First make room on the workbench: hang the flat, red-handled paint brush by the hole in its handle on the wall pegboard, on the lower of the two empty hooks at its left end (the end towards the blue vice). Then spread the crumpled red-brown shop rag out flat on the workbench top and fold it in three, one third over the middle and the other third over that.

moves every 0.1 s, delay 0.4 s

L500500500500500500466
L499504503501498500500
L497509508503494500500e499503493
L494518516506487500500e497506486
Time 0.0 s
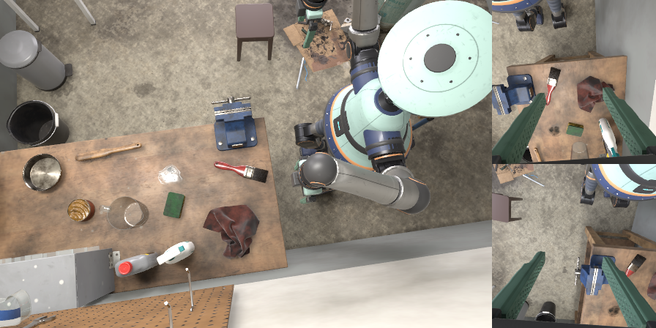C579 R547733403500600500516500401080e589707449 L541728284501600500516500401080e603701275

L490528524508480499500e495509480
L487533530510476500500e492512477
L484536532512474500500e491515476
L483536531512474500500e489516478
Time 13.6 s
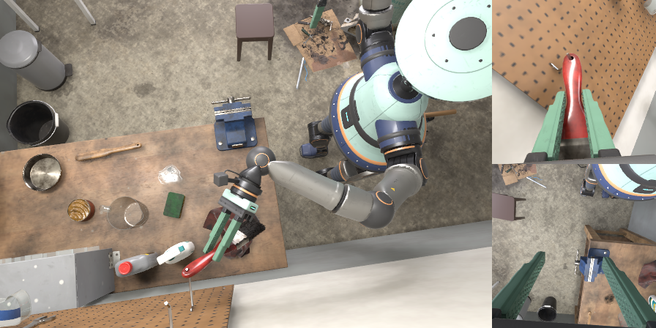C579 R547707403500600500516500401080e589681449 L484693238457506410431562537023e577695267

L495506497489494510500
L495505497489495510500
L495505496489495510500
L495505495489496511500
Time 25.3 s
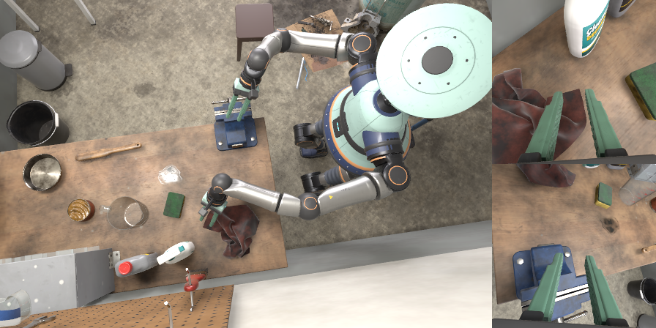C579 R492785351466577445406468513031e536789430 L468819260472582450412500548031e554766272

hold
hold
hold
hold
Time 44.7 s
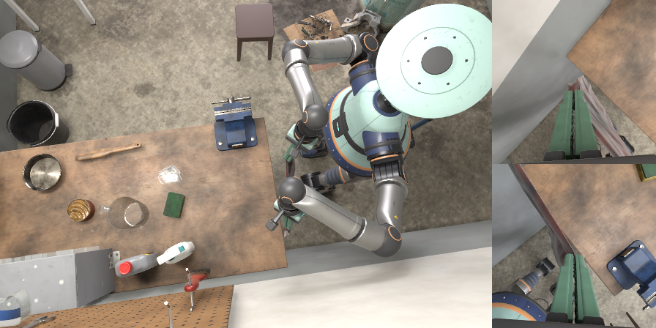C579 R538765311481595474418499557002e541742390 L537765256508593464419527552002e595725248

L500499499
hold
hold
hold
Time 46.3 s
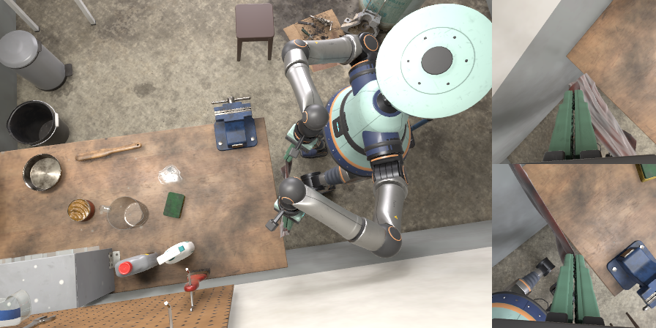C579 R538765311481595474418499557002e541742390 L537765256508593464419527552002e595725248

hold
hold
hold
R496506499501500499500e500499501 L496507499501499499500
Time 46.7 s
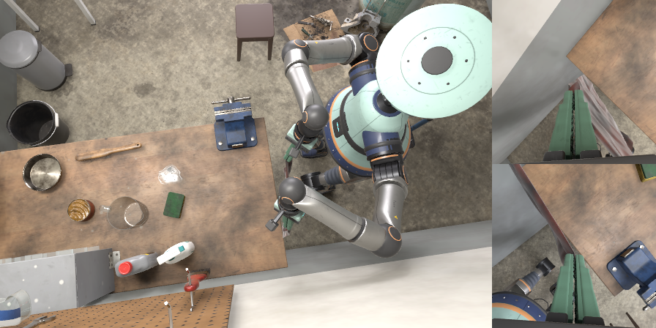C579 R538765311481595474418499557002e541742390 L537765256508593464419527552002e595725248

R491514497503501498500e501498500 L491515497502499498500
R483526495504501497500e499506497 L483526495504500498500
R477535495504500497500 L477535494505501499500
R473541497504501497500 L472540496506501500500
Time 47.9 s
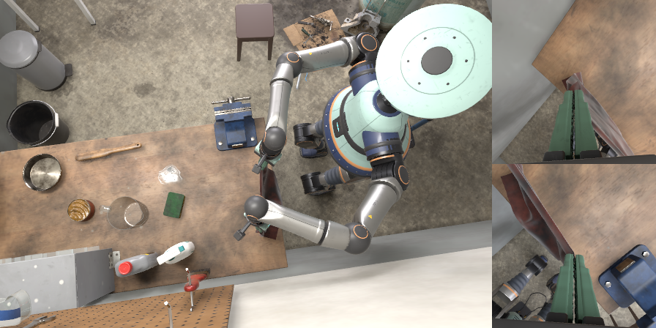C579 R514797309489598484420501560002e538756385 L514797254510597477421521557002e577739250

R470530501498502503500 L469530500501503505500
R471529501497502505500 L470528500500503506500
R470528501495502506500 L471528500500502507500
R471525501494501507500 L471525500499502508500
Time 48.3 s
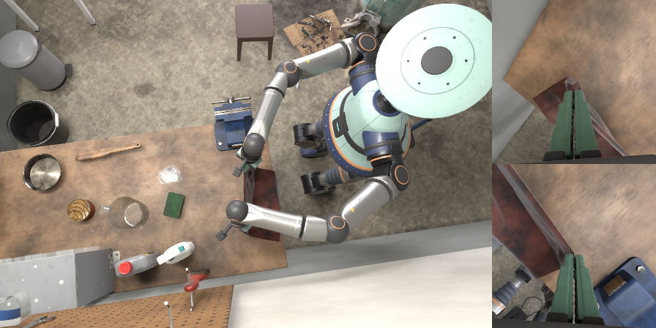C579 R500812309489598485422501563002e538764382 L499812255507598480422518560002e566749256

R472521501494501507500 L472522500497502509500
R474515500492501508500 L474516500494502511500
R476509500490501509500 L476510499491502512500
R478504501489501509500e492514521 L477506500489502513500
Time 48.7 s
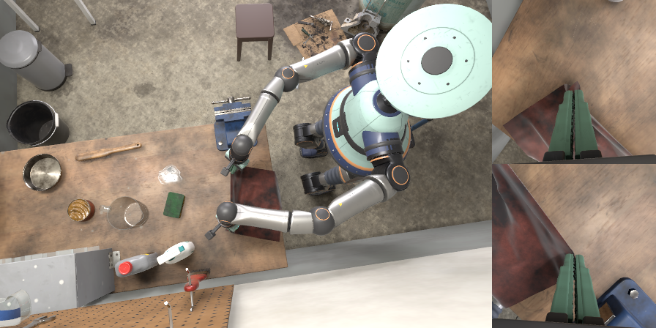C579 R487824310481596479423499564002e537771382 L487824255497598480423510563002e560758262

R478502501489501509500 L478504500487501514500
R478501500489501509500 L479503500487501514500
R479501500489500509500 L479503500488501513500e497507505
R480501501489500509500 L480503500488501513500e497511504
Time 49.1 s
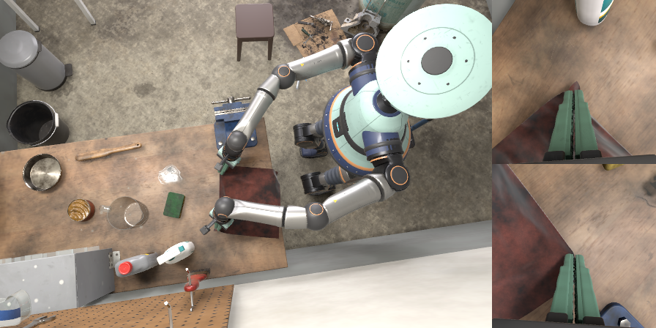C579 R477829310469589467424498565002e535777389 L476830255480593469424505564002e558760265

R482502501490500508500 L482505500489501512500e497511505
R488504500492501506500 L488505500491501510500e497510503
R495507500495501504527 L494508500494501506527e499511500
R500508500497500502500 L499508499497501503500
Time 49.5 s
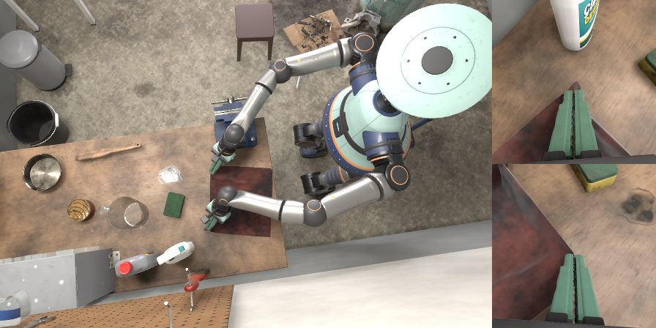C579 R468830310458578453425499566002e533782396 L467832255462580453424502565002e556762267

R503507500 L502508500
R503505500 L503505501
hold
R500501499 L500501500
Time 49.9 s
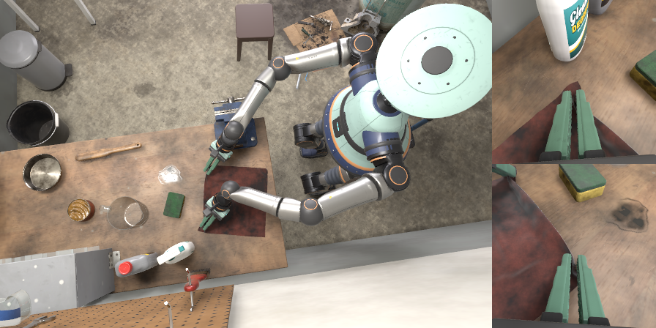C579 R464833310453571447425500567017e533786400 L464835255454571447425500566015e556766268

R498500499 L498500500
R494499500 L494500500
R491498500 L490498500
R489494500 L489492500
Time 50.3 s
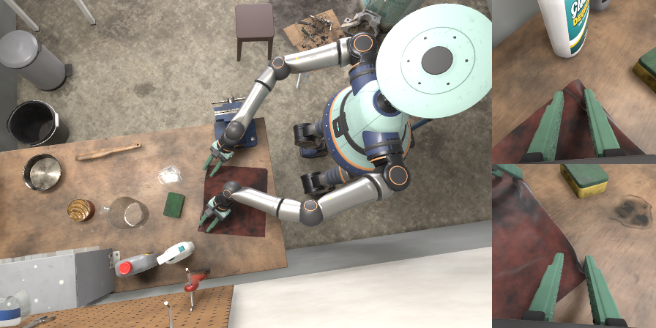C579 R465834310453571447425500567029e534787400 L465836255453571447425500566029e556767267

R491488500501499500500 L492485500501498500500
R501483500502494500500 L502480500502494500500
R512481500504489499500 L514478500503489499500
R525484500506482498500 L526481499505482498500
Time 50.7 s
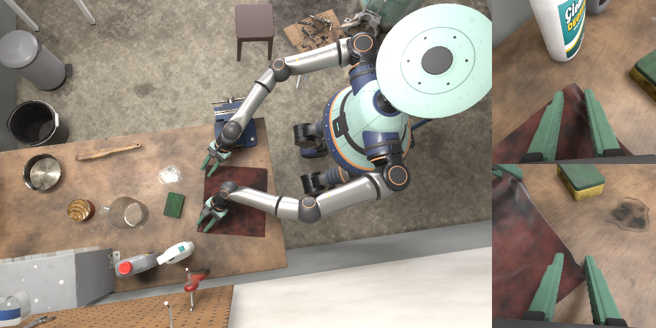C579 R462833310453571447425500566029e534786398 L461835255454571447425500566029e554768271

R534486498507477497500 L534485499508477497500
R537488499508475496500 L538487499508474496500
R539487499508474496500 L539488499508474496500
R541489499507475497500 L540489500507476497500
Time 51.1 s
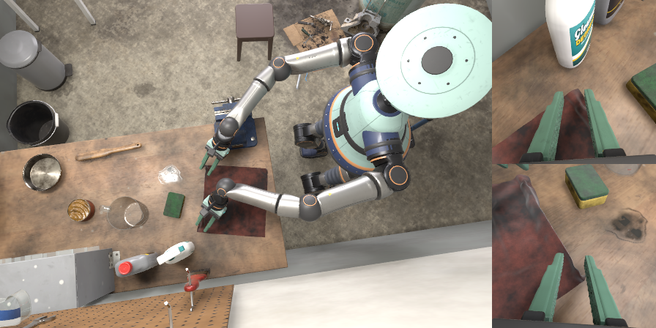C579 R467826310463574444415498553029e533782399 L466826255464574444415498553029e555763271

R542491499506478497500 L543491500506478497500
R545494500502485498500 L546494500503484498500
R548496500499491499500 L549497500499491499500e520483472
R552500500496496499500 L552500499496496499500e524483471
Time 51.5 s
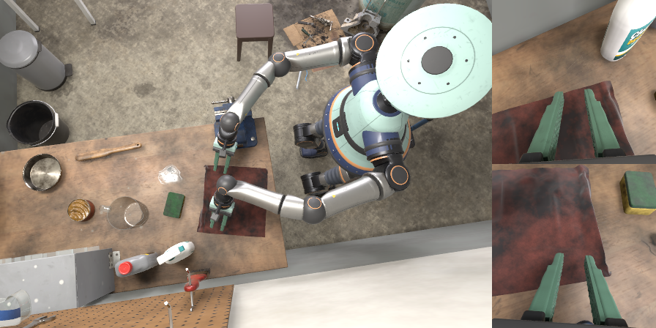C579 R486820309491582444401498513029e532779401 L485820255491582444401499514029e557758268

R553501498495499499500 L552501499495498499500
R551502498495500499500 L551502499495499500500
R547501499495500499500 L547502499495500500500
R536501499496500499500 L536502499496500499500
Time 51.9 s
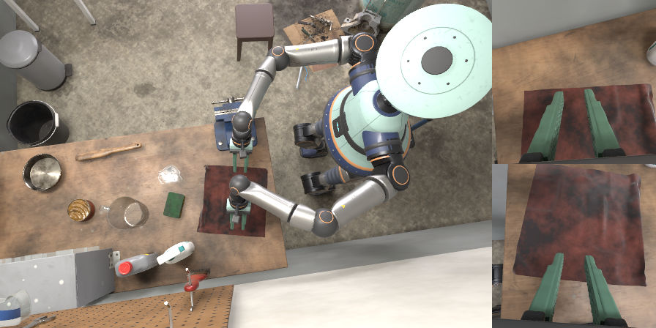C579 R504819309498582442400499502029e532780409 L504819255498582442400500503029e565751256

R523501499497499499500 L523502499497499499500
R511501500 L511502500
R503500500 L504501500
hold
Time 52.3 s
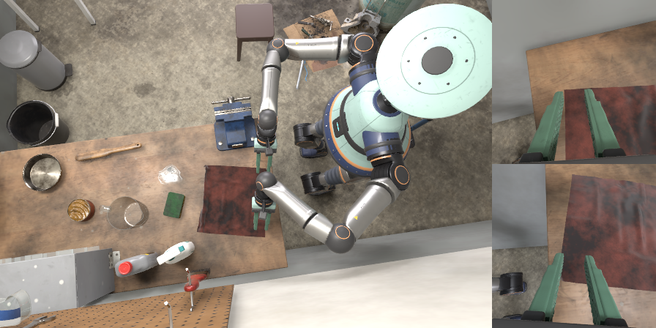C579 R524819309498578437400499502029e532783417 L523819255498577437400499502029e574749247

hold
R498507500500501500500 L499507499
R497515500501501500500 L497515498500501500500
R495524500502501500500 L494525496499501500500
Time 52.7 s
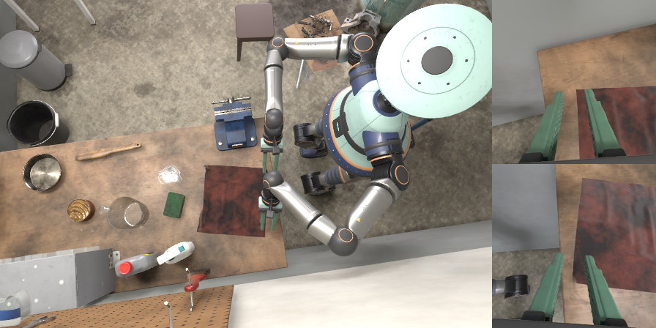C579 R527820309499577436400500501029e532784418 L526819254499577436400500502029e575749246

R494530499502501500500 L494531495499501500500
R495529499502501500500 L495529497499501500500e491511505
R498522500 L497523498
R500515501 L499517499
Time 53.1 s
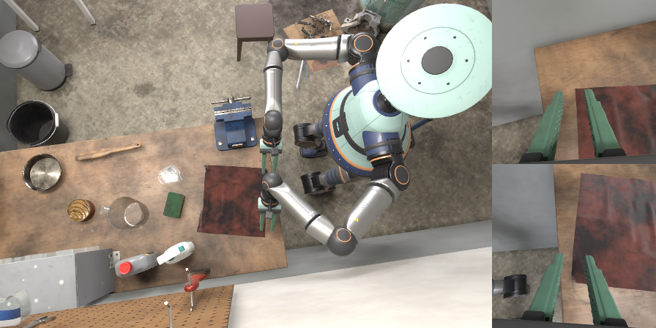C579 R525825309499578437400500502029e533786417 L525825254499576435400500502029e573752247

R500512500500500500471 L500514500500501500471
R500508500 L500509500
R501509501 L500506500500500500500
hold
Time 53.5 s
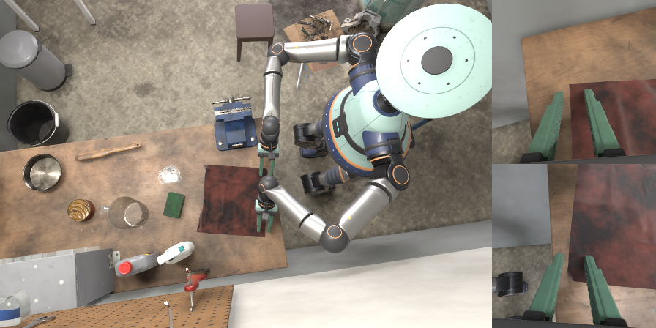C579 R524835308498579438400500503029e534791416 L524836252498576435400500503029e570756248

hold
hold
hold
hold
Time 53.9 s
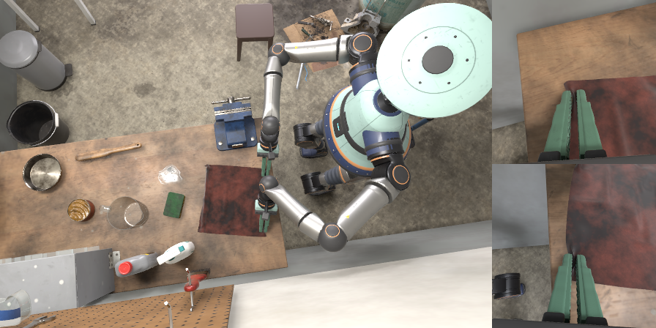C579 R524835308497578437400499503002e534791416 L523837253497575434400499503002e569757249

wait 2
R502508501 L502505499
R503506501 L503503499
R505503501 L505501499
R507500501 L507498499
R509498500 L509497499
R511497499 L510497499
R512498499 L511499499
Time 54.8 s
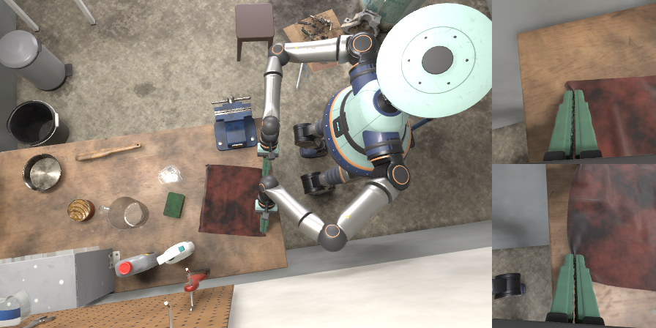C579 R524835308497578437400499503002e534791416 L524837253497575434400499504002e570757248

R512499500 L512500499
R509500500 L509500500
R506500500 L506500500
hold
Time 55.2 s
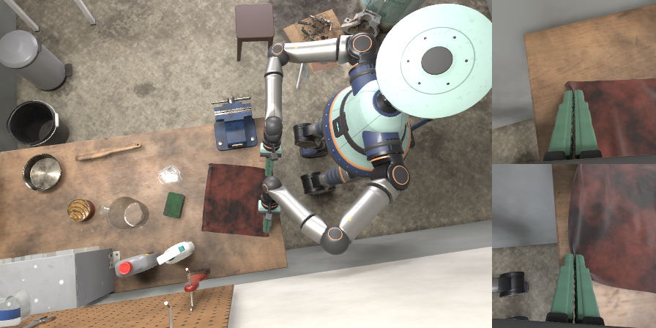C579 R528835308498579438400500503002e534791416 L527836252498576435400500503002e572756246

hold
L500500500
hold
L500499500
